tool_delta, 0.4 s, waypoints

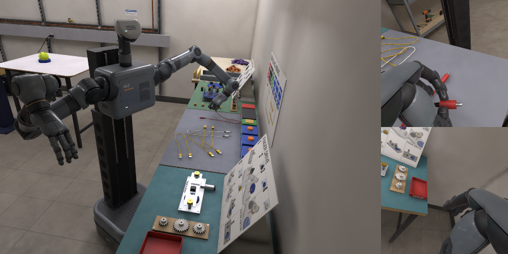R -399 473 711, 0 100 0, 78 0 -63, 96, tips 17 -13 122, 29 106 123, 6 107 125, -18 107 121. L 191 734 1696, -21 93 31, 68 -9 73, 0, tips 16 -34 107, 25 -55 108, 6 -44 64, -13 -42 57. Base. Camera 789, 2 46 89, 100 -4 0

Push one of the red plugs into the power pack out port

R500500500 L487515493481496547501t504485492i499513492m500500500r500498499 B500500500
